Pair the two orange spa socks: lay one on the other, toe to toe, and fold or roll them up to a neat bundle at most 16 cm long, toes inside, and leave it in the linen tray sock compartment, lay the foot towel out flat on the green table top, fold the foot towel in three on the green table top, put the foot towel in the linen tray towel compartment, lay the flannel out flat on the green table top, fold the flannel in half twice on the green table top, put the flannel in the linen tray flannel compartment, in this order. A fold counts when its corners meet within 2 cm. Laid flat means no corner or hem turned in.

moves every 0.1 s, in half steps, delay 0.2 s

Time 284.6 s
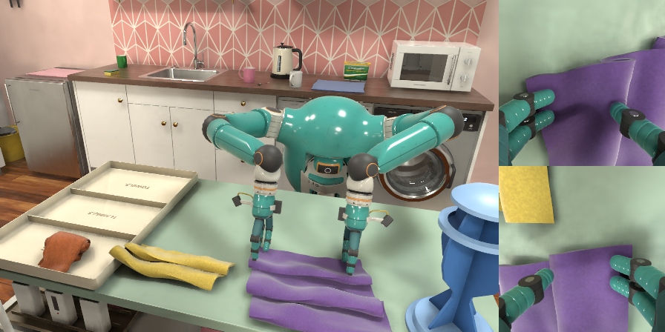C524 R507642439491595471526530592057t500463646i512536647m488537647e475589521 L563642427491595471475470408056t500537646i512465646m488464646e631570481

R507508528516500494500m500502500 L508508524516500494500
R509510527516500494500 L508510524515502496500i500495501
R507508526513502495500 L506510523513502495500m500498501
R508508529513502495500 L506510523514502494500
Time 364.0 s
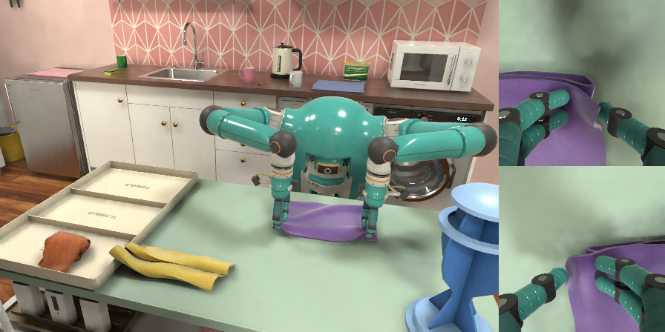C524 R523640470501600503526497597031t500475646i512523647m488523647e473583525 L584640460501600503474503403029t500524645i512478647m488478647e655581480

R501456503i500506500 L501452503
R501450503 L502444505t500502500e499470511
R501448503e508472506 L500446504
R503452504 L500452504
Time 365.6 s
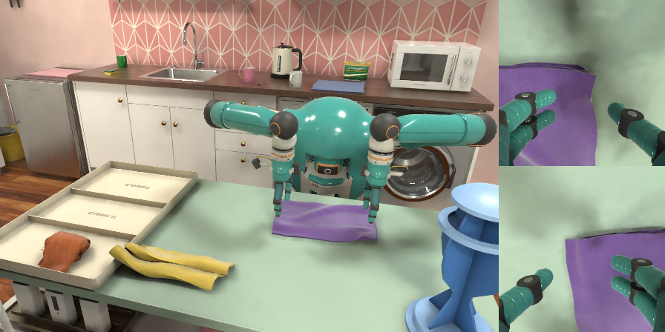C524 R523627470502600509526491596059t500462645i512537647m488538646e477578524 L583627460499600498474498403052t500535645i512466647m488466647e655575482

R502544501512498497500 L501536498492500503500t500501500i500499500m500500501
R502544501 L500538500
R502540501503500499500 L500536500t500503501
R500532500 L500530500
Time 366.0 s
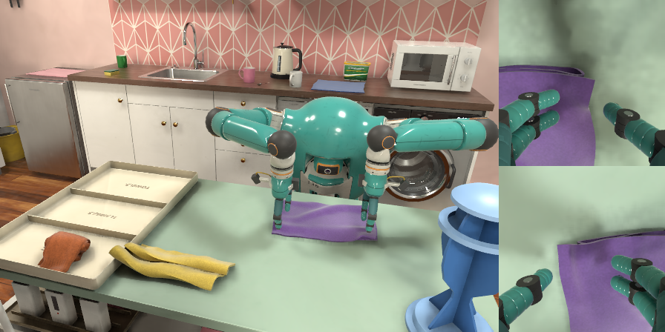C524 R524637470505598519525480595059t500461645i512538647m488537647e478584521 L583635459498600492474492404044t500530645i512470646m488469646e656578482

R499522502t500504500i500496500m500496500 L502520501t500498501i500503501m500503500
R500510504503500499500t500506499i500495499m500495499 L503510504t500494499i500504500m500505499
R501504507505500498500t500503500i500497500m500497500 L502504505497498501500t500497500i500503500m500504500
R503504508507500499500t500504500i500495500m500495500 L502500505t500496499i500503499m500504499
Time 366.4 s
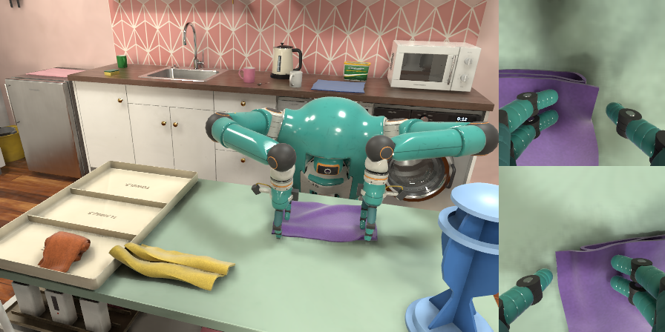C524 R524644470505598520525479595057t500462645i512537647m488536647e478587520 L583641459498600492474491404047t500533646i512469646m488469647e657581481

R502502510508500497500t500504501i500495500 L502500505497500501500t500489497i500508498m500509498
R504504511508500497500i500495500m500495500 L502498505t500498500i500501500m500501500
R503504508507500499500t500504501i500495500m500495500 L503498504497500501500t500492498i500506499m500507499
R502504505507500499500t500504500i500496500 L501500503t500485495i500513497m500513497
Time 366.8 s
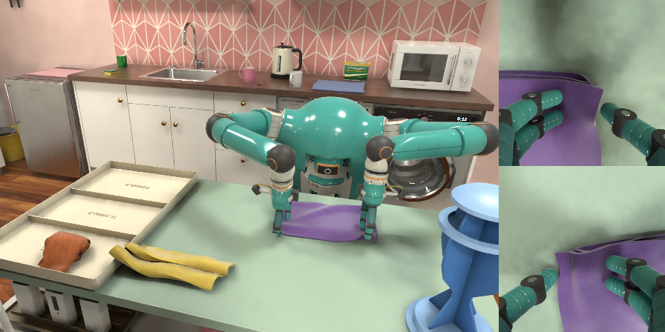C524 R525644472507597524525475594047t500467645i512531647m488531647e478588520 L583642460497599490475489404034t500525644i512474646m488475646e658581481

Rt500507499i500495499m500495499 Lt500481493i500516496m500516495
Rt500516495i500488497m500488497 Lt500489497i500510498m500510497
Rt500521493i500483495m500483495 Lt500499502i500503501m500503501
Rt500513496i500488497m500489497 Lt500503504i500499502m500500502
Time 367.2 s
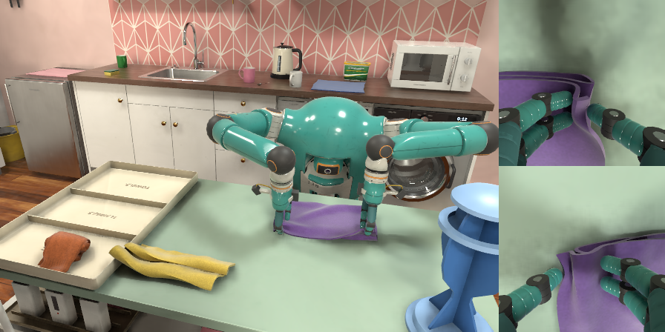C524 R525644473507596527524472593036t500473645i512526646m488526646e479588519 L584641461497599489475488404007t500510640i512486643m488487643e659581482

Rt500504500i500495500m500495500 Lt500504503
Rt500499502i500499501m500499501 Lt500503502i500499501m500500501
Rt500498502i500500501m500500501 Li500499501m500499501
Rt500498502i500501501m500501501 Lt500502501i500499501
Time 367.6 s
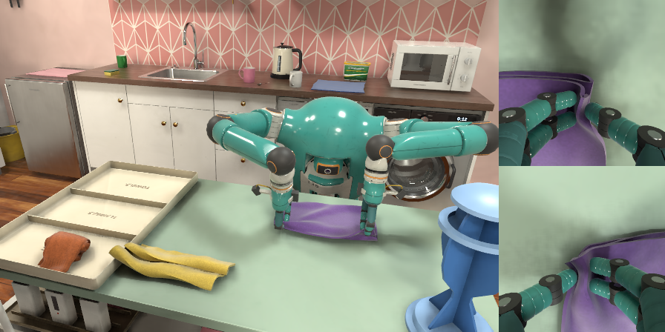C524 R525644473507596528524471593012t500486642i512515644m488514644e479588519 L584641461497599489475488404007t500512643i512487645m488488645e659581482

Rm500501501
Rt500499501i500501501m500501501 Lt500502501
Rt500499501 Li500499501m500499501
hold
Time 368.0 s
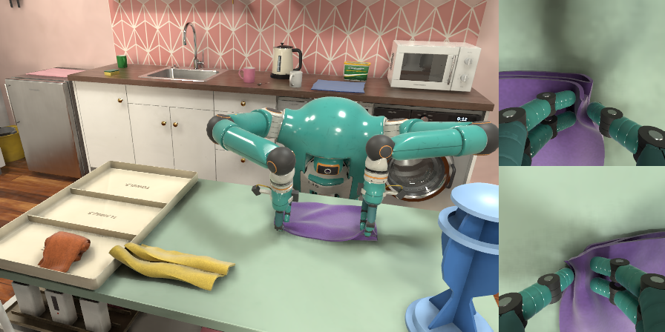C524 R525644473507596528524471593017t500482645i512516646m488516646e479588519 L584641461497599489475488404011t500515645i512485646m488487646e659581482

hold
R501498503492500503500t500504499i500497500m500497500 Lt500502501i500499500m500499500
R501494503485500504500 L499500502
R503492504480500504500 Lm500498500
R503492504477500506500e481476522 Lt500498500i500502500m500501500
R501492503477500506500t500501500 Lt500495498i500504499m500504499e499492502
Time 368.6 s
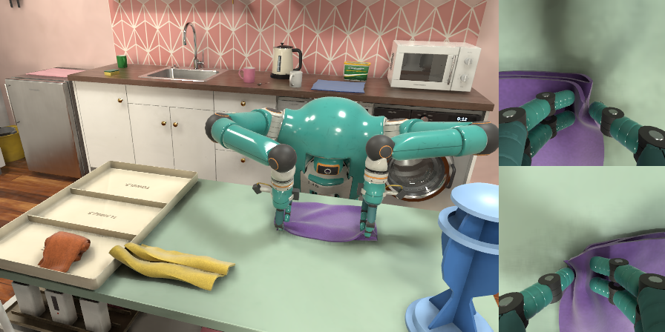C524 R525644473506597523525476594014t500484645i512515646m488515646e477587520 L583641461497599489475488404014t500516645i512485646m488486646e659581482

R500494504477500506500 Lt500489495i500508497m500509497
R500494504477500506500t500499500 Lt500481491i500514494m500515494
R500498504479500506500t500501500 Lt500479489i500517493m500517493
R503494504480500504500t500506498i500495499m500495499 Lm500516493
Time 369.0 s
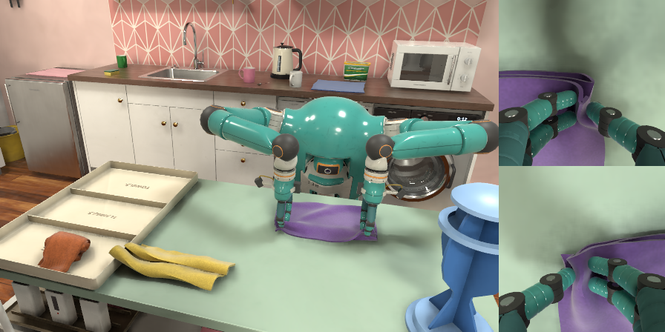C524 R526642474501600505525494597012t500485645i512514646m488514646e473582525 L583641461496599489475488404005t500511643i512488645m488489645e659580482

R503496508485500504500t500513495i500490497m500490497
R503498508492500503500t500520490i500484493m500484493 L500498500t500480489i500515493m500516493
R499500506497500501500t500520489i500483492m500484492
Rm500484493
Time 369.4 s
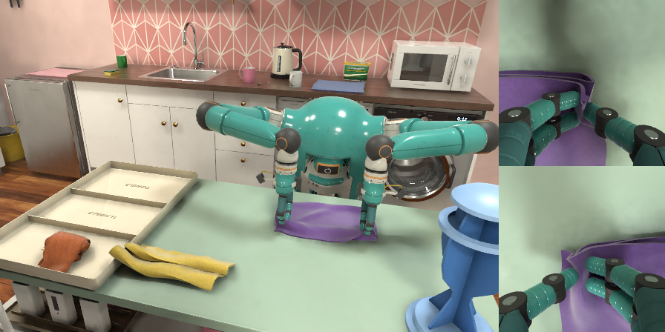C524 R526641475498600491525509596004t500489643i512511645m488510645e470580528 L583641461497599489475488404001t500509643i512491645m488491645e658580482

Rt500519490
R502496501 L502496501501500498500i500516493
R501490503503500499500i500483493 L503488504503500499500
R498480504507500499500 L502480510505500498500
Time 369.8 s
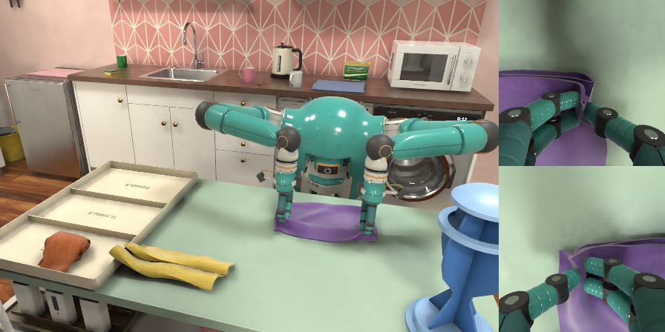C524 R526641476498599490525510596001t500491643i512510645m488508645e469580529 L583641461497599489475488404001t500509643i512491645m488491645e658580482

R496474507508500497500 L505474513508500497500
R499472511508500497500t500520489i500483492m500484492 L505474513510500498500
R500474513508500497500 L506474514510500498500
R502474514510500498500 L507474517510500498500
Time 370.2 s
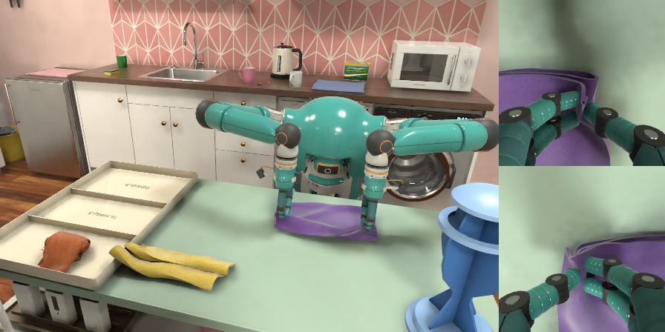C524 R526637477499600494525506597001t500491643i512509645m488508645e470579529 L584637463498600492475492404001t500509643i512491645m488491645e658578482

R503474517509500500500 L507474517509500495500
R504480515507500499500 L506480514508500497500
R501488512 L504488511505500498500
R499494506503500499500 L502494505
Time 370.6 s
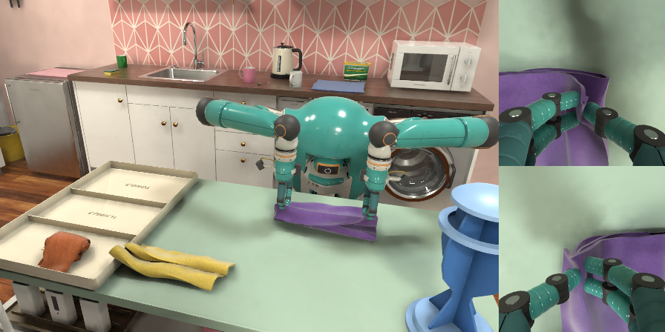C524 R526632480500600500525500597000t500491643i512509645m488508645e470577530 L586632467500600499475499403001t500509643i512491645m488491645e658576483

hold
hold
L500500500
hold
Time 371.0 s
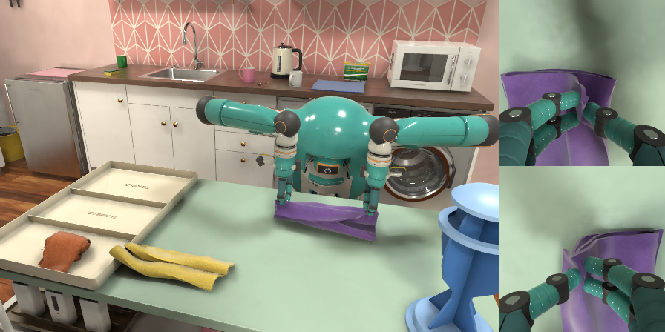C524 R526630482501600502525497597000t500491643i512509645m488508645e470576530 L586630468501600502475502403001t500509643i512491645m488491645e658576483

R499504497 L499504497
R499510493 L498510495
R497516488 L496518489
R495520487 L495522487
R495522487 L495522487
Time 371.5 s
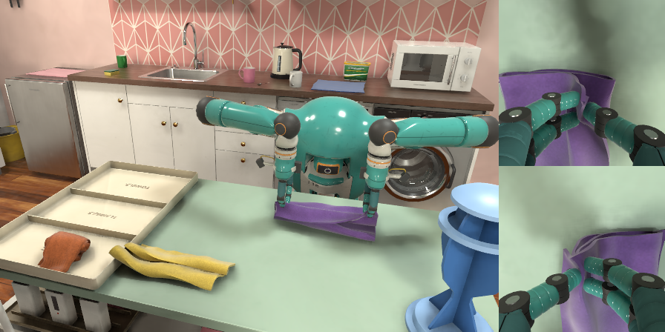C524 R526631481501600502525498597000t500491643i512509645m488508645e470576530 L586631467501600502475502403001t500509643i512491645m488491645e658576483

R497522488 L495520487
R497518488 L497518488
R498512490 L498514490
R498506490t500514493i500487494m500489495 L498508495
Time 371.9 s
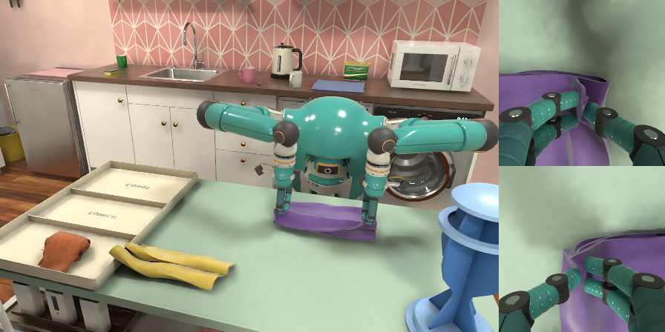C524 R525636478501600503525497597000t500491643i512509645m488508645e471579528 L585636464501600502475502403001t500509643i512491645m488491645e657579482

R496500485t500502499i500498499m500499499
R495498478t500485502i500513501m500514501 L500500500
R494500475t500492502i500506501m500507501
R493500474t500484502i500514501m500514501
